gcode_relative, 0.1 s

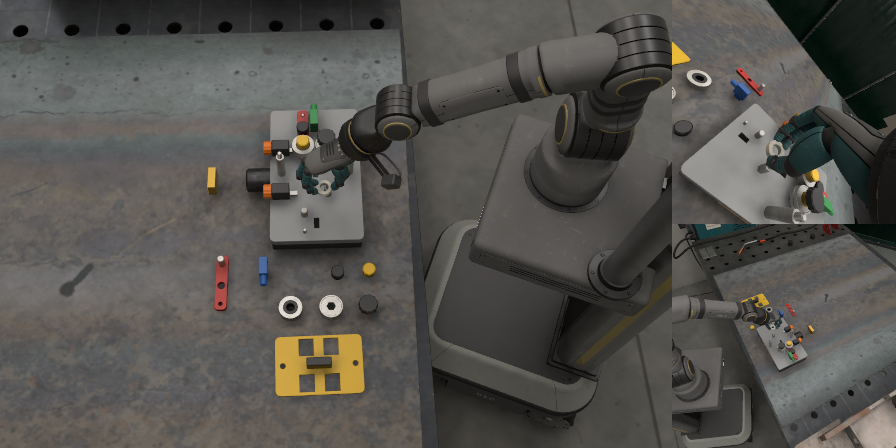R 433 221 113, 0 0 -100, 92 39 0, 19, tips 13 23 104, 20 54 105, 4 53 105. Base. Camera 216 764 1215, 14 -40 -91, -93 -36 1

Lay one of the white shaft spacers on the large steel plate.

G91 G1 X-1.3 Y19.8 Z-8.1 A0.0 B0.0 C0.0 S4.1
